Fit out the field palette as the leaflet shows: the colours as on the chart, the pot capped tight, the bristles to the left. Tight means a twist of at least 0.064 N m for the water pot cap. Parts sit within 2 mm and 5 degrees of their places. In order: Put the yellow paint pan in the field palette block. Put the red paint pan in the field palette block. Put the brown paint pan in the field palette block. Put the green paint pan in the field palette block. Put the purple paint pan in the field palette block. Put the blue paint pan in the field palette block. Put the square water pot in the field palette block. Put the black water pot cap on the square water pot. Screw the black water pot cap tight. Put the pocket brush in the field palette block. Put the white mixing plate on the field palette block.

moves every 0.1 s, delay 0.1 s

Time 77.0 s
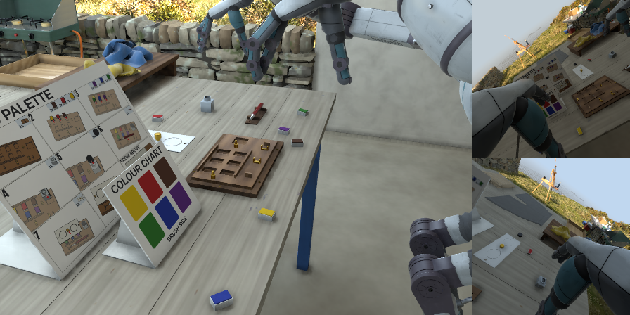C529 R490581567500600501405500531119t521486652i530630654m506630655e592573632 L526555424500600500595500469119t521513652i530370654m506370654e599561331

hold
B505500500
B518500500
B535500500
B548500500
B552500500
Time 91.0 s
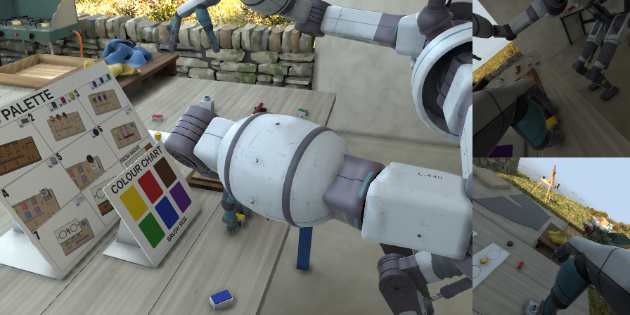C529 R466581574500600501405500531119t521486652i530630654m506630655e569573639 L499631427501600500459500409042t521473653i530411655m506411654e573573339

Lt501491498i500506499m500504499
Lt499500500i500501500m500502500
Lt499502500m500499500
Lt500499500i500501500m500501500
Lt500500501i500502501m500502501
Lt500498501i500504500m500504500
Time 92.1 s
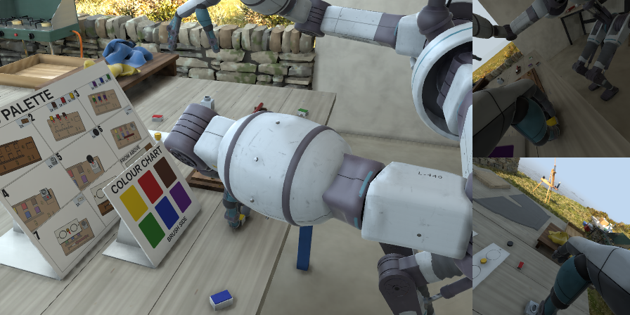C529 R466581574500600501405500531119t521486652i530630654m506630655e569573639 L499631428501600500460500409021t522463653i530422655m506420654e573573339

Lt500501500i500501500m500505500
Lt500498499i500502499m500500499
Lt500493498i500504498m500500499
Lt501489497i500506498m500500499
Lt501489497m500502499
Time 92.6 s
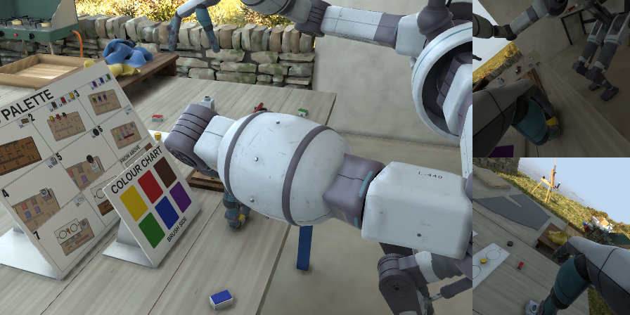C529 R466581574500600501405500531119t521486652i530630654m506630655e569573639 L499631428501600500460500409018t522463653i530425655m506423654e573573339

Lm500503499
Lt501491498i500506498
hold
hold
L500497500
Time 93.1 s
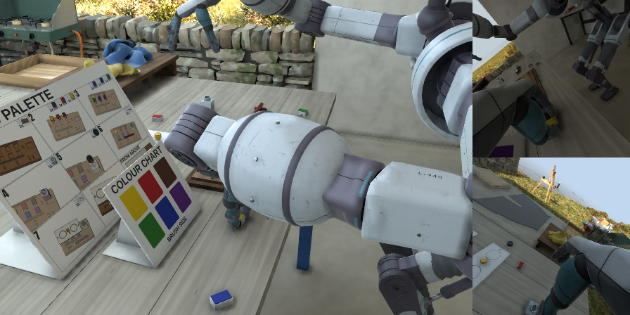C529 R466581574500600501405500531119t521486652i530630654m506630655e569573639 L499631428501600500460500409017t521461653i530425654m506423654e573573339

L500494500
L499488500
L499484500
L500477501
L500474504
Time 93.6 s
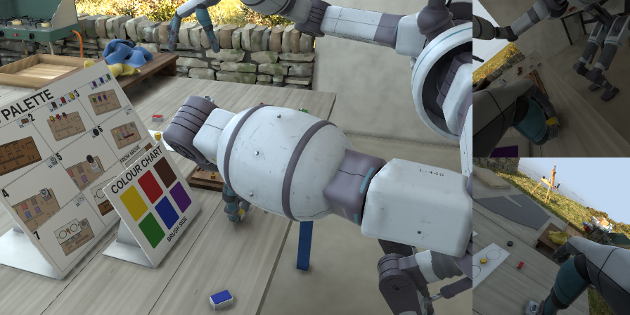C529 R466581574500600501405500531119t521486652i530630654m506630655e569573639 L499627427500600500460500409017t521461653i530425654m506423654e573572339

L496474511
L492480518500499500500
L489487525500498500500
L489494529500498500500
L489499531500498500500
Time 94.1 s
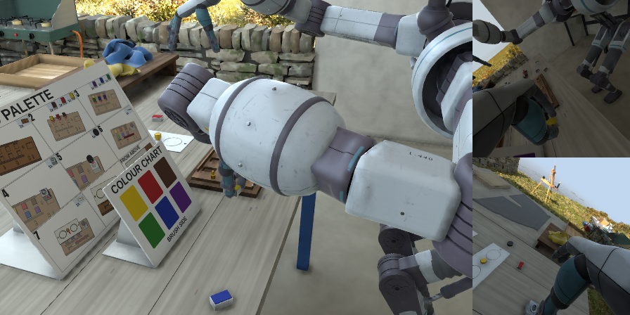C529 R467581574500600501405500531119t521486652i530630654m506630655e569573639 L496616434500600500461500408017t521461653i530425654m506423654e567570342

L490501531
L490501531500498500500
L489499532e477497515
L490500532500498501500e477497514
L490501532501498501500e478498515
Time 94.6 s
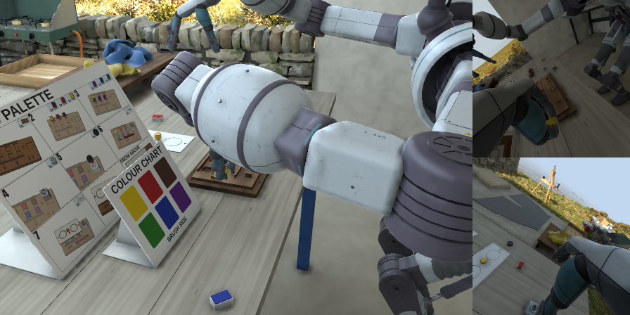C529 R466581574500600501405500531119t521486652i530630654m506630655e569573639 L491615450501600500464500407017t521461653i530425654m506423654e555567348

L491500531
L490500531501499500500
L490501530500498500500
L490504528
L491509523
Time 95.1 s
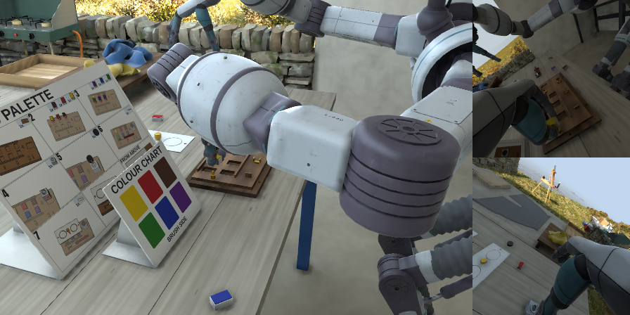C529 R467581574500600501405500531119t521486652i530630654m506630655e569573639 L486616466501600500466500406017t521461653i530425654m506423654e543565357

L492515519501499501500
L496519511
L499518504
L501514500
L501509500
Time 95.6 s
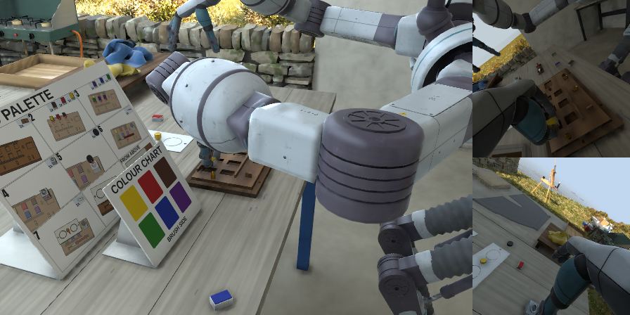C529 R466581574500600501405500531119t521486652i530630654m506630655e569573639 L483623474501600500468500405017t521461653i530425654m506423654e538565362

hold
L500501500
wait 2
L500500500
L500501500500499500500
hold
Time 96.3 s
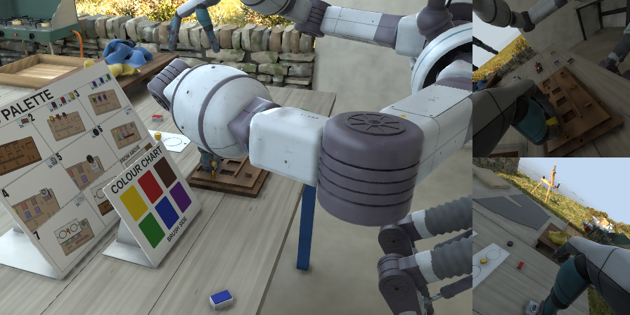C529 R466581574500600501405500531119t521486652i530630654m506630655e569573639 L483625474500600500468500405017t521461653i530425654m506423654e538566361

L500501500500499500500
Lt502491498
L500501500
hold
L500501499
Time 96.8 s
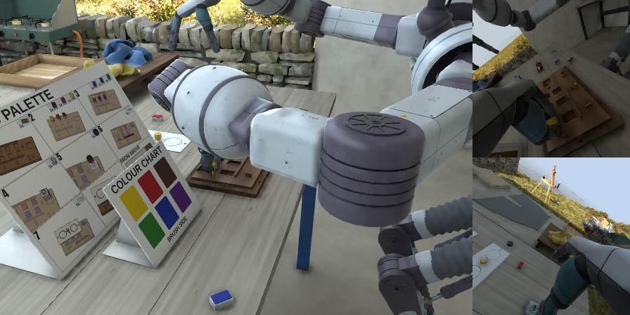C529 R466581574500600501405500531119t521486652i530630654m506630655e569573639 L483626474500600500469500405017t522461653i530425654m506423654e538566361

L500501499
L500502499e500504500
L500502500
hold
L500501500
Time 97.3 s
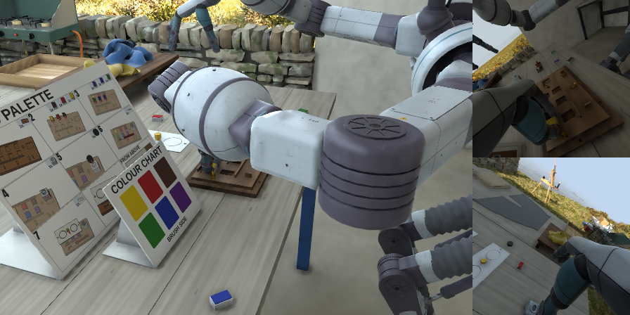C529 R466581574500600501405500531119t521486652i530630654m506630655e569573639 L483626474500600500469500405017t522461653i530425654m506423654e538567361

hold
L500502500
hold
L500500500
hold
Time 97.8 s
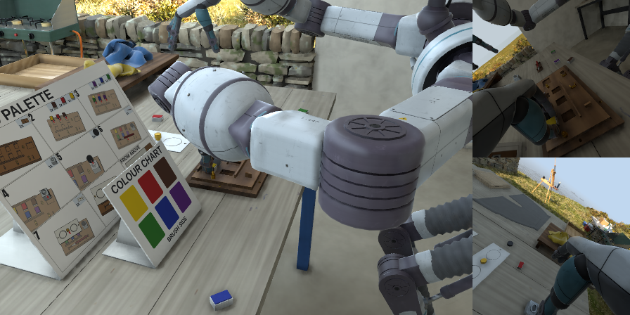C529 R467581574500600501405500531119t521486652i530630654m506630655e569573639 L483626474500600500469500405017t522461653i530425654m506423654e538567361

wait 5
L500501500
L500502500
L500503500
hold
hold
hold
L500502499
L500501499
hold
L500500500
L499500500
hold
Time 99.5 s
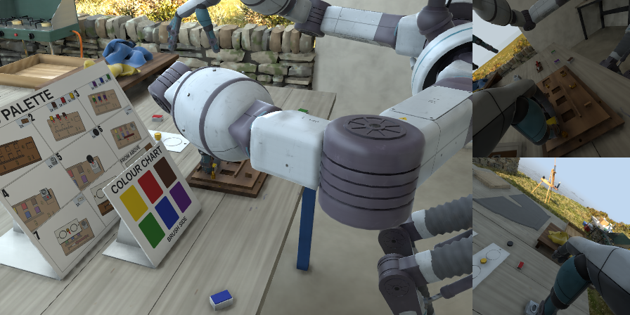C529 R466581574500600501405500531119t521486652i530630654m506630655e569573639 L483626474500600500469500405017t522461653i530424654m506423654e538567361

L499502500
hold
hold
L500502499
L500503499
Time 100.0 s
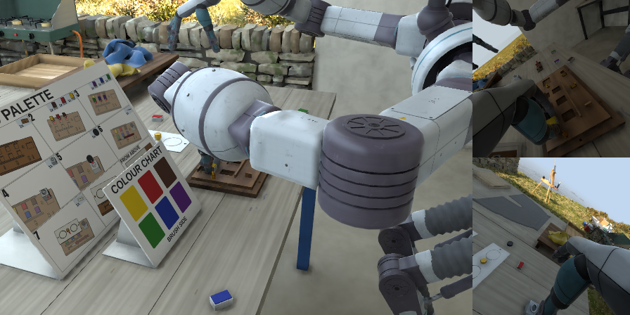C529 R467581574500600501405500531119t521486652i530630654m506630655e569573639 L483627474500600500469500405017t522461653i530424654m506423654e538567361

hold
L500504500
hold
L500503500
L500503500499500500500
hold
L500502500499500499500
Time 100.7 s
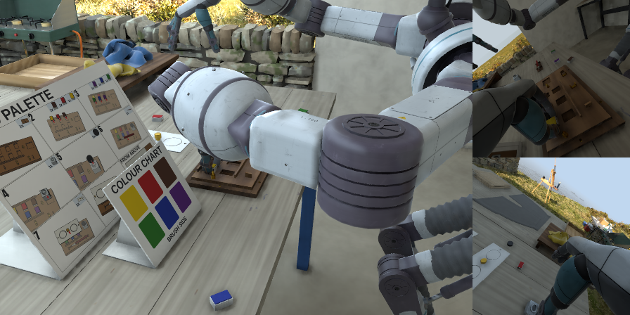C529 R467581574500600501405500531119t521486652i530630654m506630655e569573639 L483627474500600499469500405017t522461653i530424654m506423654e538567361

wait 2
L500503499
L500502500
L501501501
hold
L501499500
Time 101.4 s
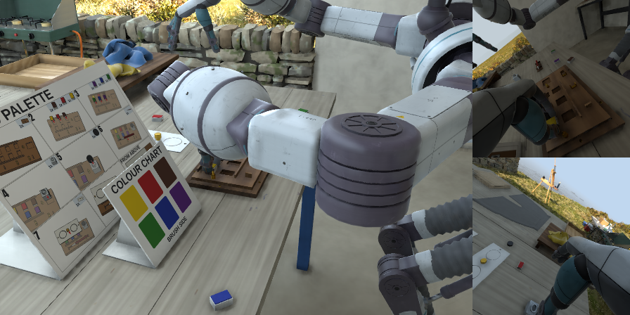C529 R466581574500600501405500531119t521486652i530630654m506630655e569573639 L483627474501600499469499405017t522461653i530425654m506423654e537567362

L502500499
L502500500
L502499500
L501499500
L500500499
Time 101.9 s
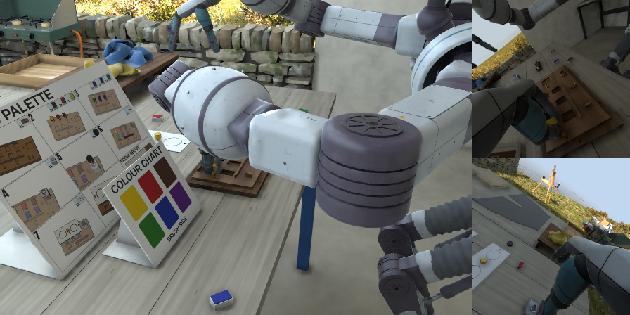C529 R466581574500600501405500531119t521486652i530630654m506630655e569573639 L483627474501600499469499405017t522461653i530424654m506423654e538566361

L500502500
L500503500
L500504500
hold
L500504499
L500502498
L500502497
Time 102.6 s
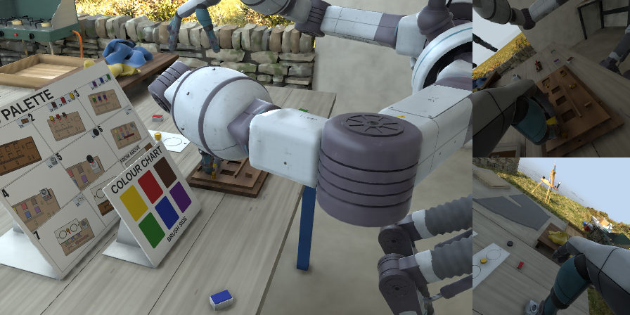C529 R467581574500600501405500531119t521486652i530630654m506630655e569573639 L483627474501600499469499405017t522461653i530425654m506423654e538566362

L499501498
L499500499
L499501499
L499502500
hold
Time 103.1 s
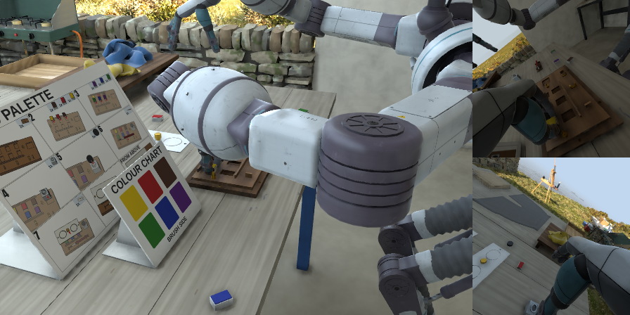C529 R467581574500600501405500531119t521486652i530630654m506630655e569573639 L483627473501600499469500405017t522461653i530424654m506423654e538566361

L500503500
L499503499t500491498
L498502499
L497501500
hold
L498500501
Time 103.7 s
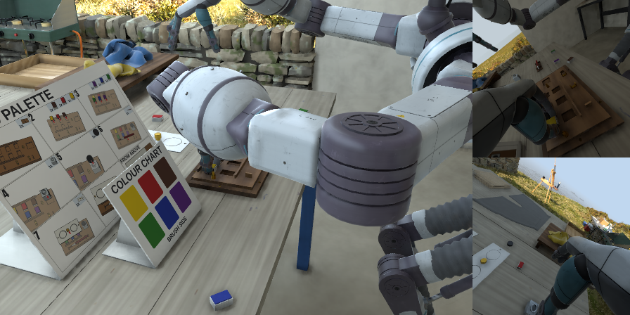C529 R467581574500600501405500531119t521486652i530630654m506630655e569573639 L483627474501600499469499405017t522461653i530424654m506423654e537566362

L499500500
L500501500
L500502500
hold
L500503500
hold
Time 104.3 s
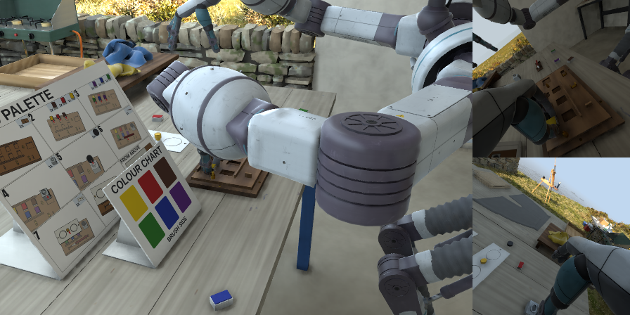C529 R467581574500600501405500531119t521486652i530630654m506630655e569573639 L483627474501600499469499405017t522461653i530424654m506423654e537566362

L500502502
L501501502
L501501502
L502500502
hold
L502499501
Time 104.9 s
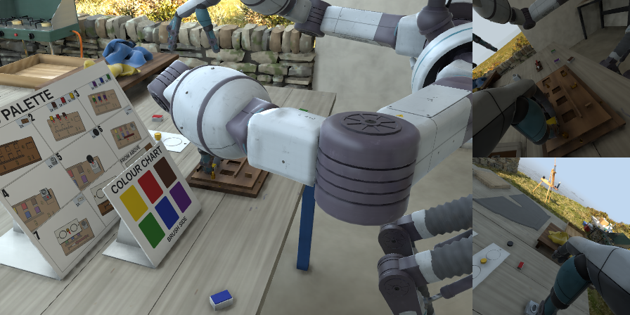C529 R466581574500600501405500531119t521486652i530630654m506630655e569573639 L483627474501600499469499405017t522461653i530425654m506423654e537566362

L502498500
L502500500
hold
L501503499
L500503499
hold
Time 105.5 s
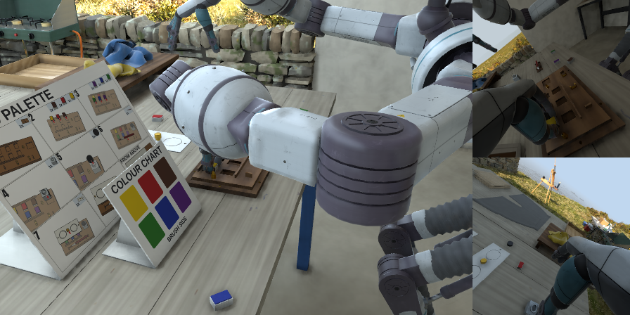C529 R467581574500600501405500531119t521486652i530630654m506630655e569573639 L484627474501600499469499405017t521461653i530424654m506423654e537566362

L499503499
L500501498
L501501497
hold
L500499498
hold
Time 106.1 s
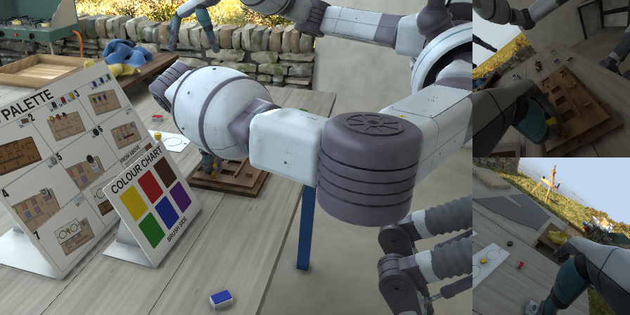C529 R466581574500600501405500531119t521486652i530630654m506630655e569573639 L484627474501600499469499405017t521461653i530424654m506423654e538566361

L500501499
L500502500
L500503500
L500504499
hold
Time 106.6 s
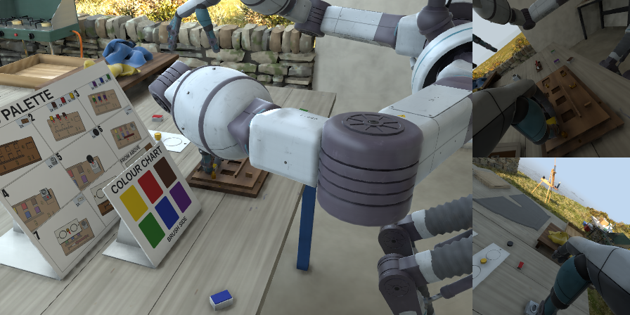C529 R467581574500600501405500531119t521486652i530630654m506630655e569573639 L483627474501600499469499405017t521461653i530424654m506423654e538566361

L500503498
L499502497
L499501497
hold
L498500498
L499500499
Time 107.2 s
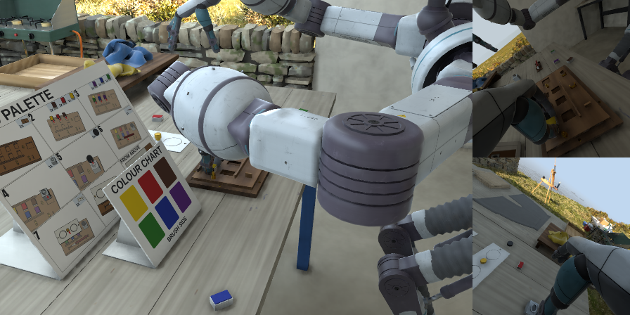C529 R467581574500600501405500531119t521486652i530630654m506630655e569573639 L483627473501600499469499405017t521461653i530424655m506423654e538566361

L499501500
L499502500
L499503499
L499504499
hold
L498502500
L497501500
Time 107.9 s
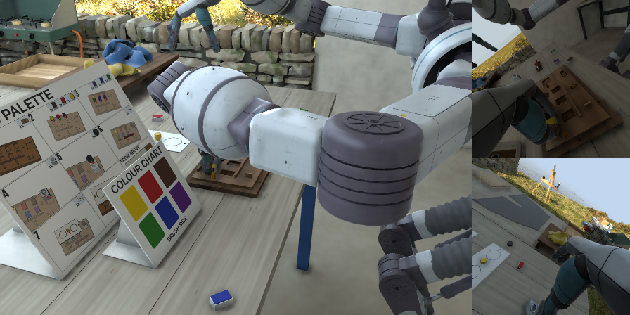C529 R467581574500600501405500531119t521486652i530630654m506630655e569573639 L483627473501600499469499405017t522461653i530424655m506423654e538566362

hold
L498501501
L499500500
L500501500
L500502500
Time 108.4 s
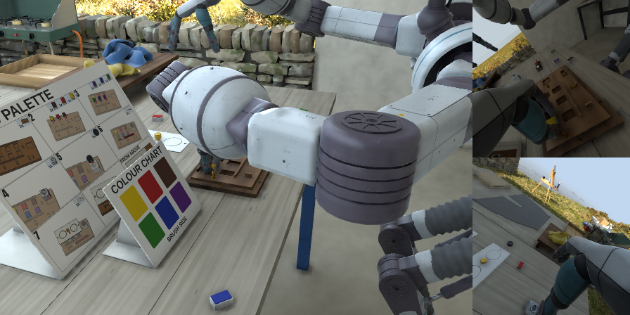C529 R467581574500600501405500531119t521486652i530630654m506630655e569573639 L483627473501600499469499405017t522461653i530424655m506423654e537566362

hold
L500503500
hold
L501502501
L501501502
hold
L502500500
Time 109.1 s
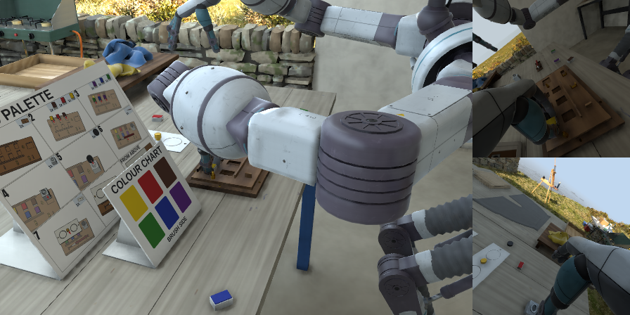C529 R467581574500600501405500531119t521486652i530630654m506630655e569573639 L483627474501600499469499405017t521461653i530424654m506423654e537566362

Lt502490498
L500499500
hold
L500500500
L500501500
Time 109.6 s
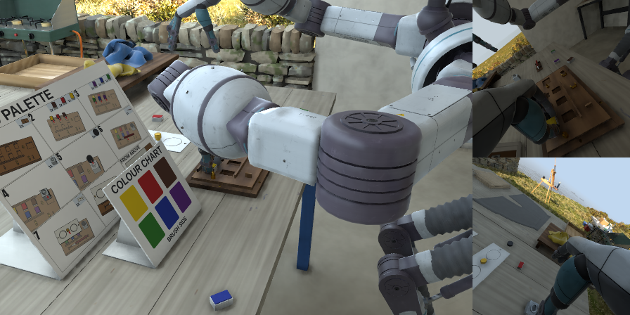C529 R466581574500600501405500531119t521486652i530630654m506630655e569573639 L483627474501600499469499405017t522461654i530424654m506423654e537566362

L500502500
L500503500
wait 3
L500501499
hold
L500501500
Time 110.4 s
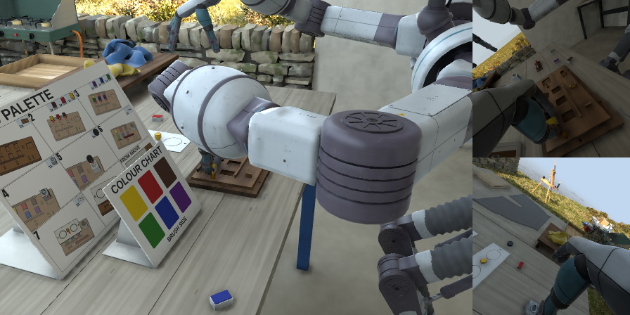C529 R467581574500600501405500531119t521486652i530630654m506630655e569573639 L483627474501600499469499405017t522461654i530424654m506423654e537566362

L500500500
hold
L500501500
L500502500
L500503500
hold
L500502499
L500501500
hold
L499500500
L500499500
L500500500
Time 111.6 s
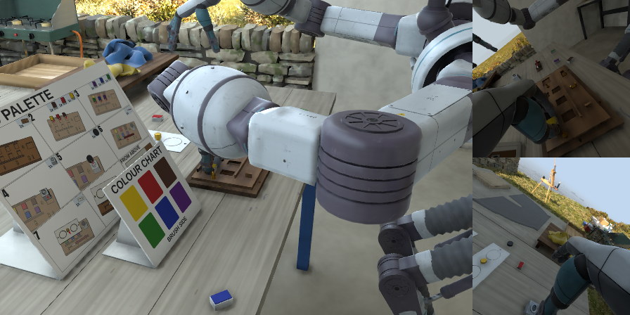C529 R467581574500600501405500531119t521486652i530630654m506630655e569573639 L483627474501600499469499405017t522461654i530424655m506423654e537565362

L500501500
L500502500
L500503500
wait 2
L499502500
L500501500
L500501501
L500500501
L500499500
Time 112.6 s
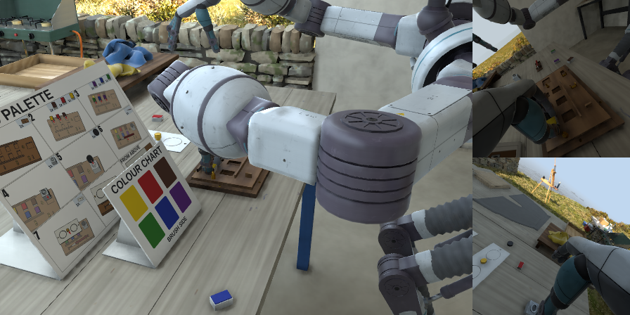C529 R466581574500600501405500531119t521486652i530630654m506630655e569573639 L483627474501600499469499405017t522461654i530424654m506423654e537565362

L500500500t500490497i499507498
L500499501
L501499501
L501500501
L501502500
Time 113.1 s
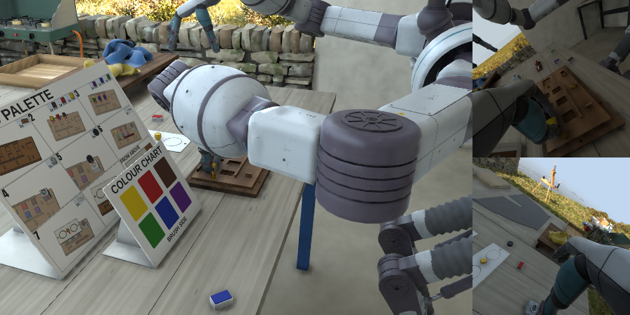C529 R466581574500600501405500531119t521486652i530630654m506630655e569573639 L483626474501600499469499405017t521461653i529424654m506423654e537565362

L500503500
L500503500
L500503500
L500502500
L500501499
L500500499
hold
L501499500
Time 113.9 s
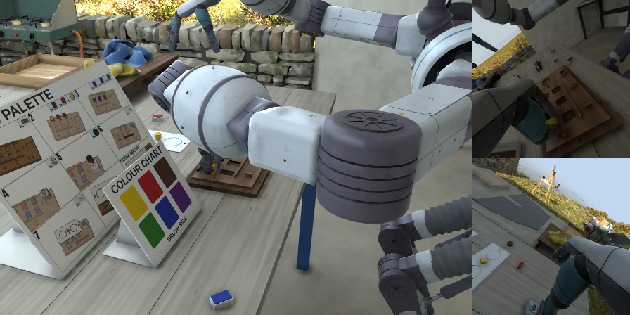C529 R467581574500600501405500531119t521486652i530630654m506630655e569573639 L483627474501600499469499405017t521461653i529425654m506423654e537565362

hold
L500501500
L500503499
L500503499
L500504499
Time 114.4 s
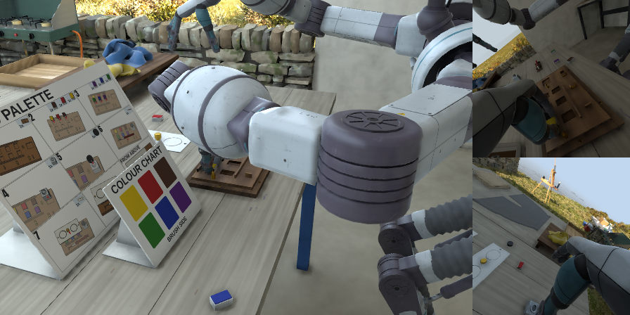C529 R467581574500600501405500531119t521486652i530630654m506630655e569573639 L483627474501600499469499405017t521461653i529424654m506423654e538565362

L500503500
L500502499
L499501498
hold
L500500499
hold
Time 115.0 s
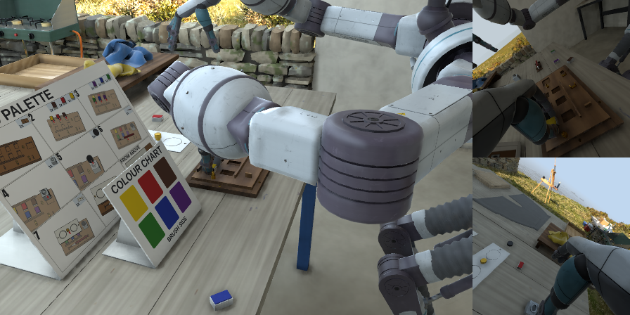C529 R467581574500600501405500531119t521486652i530630654m506630655e569573639 L483627473501600499469499405017t521461653i529424655m506423654e538565361

hold
hold
L500499500
hold
L499499500
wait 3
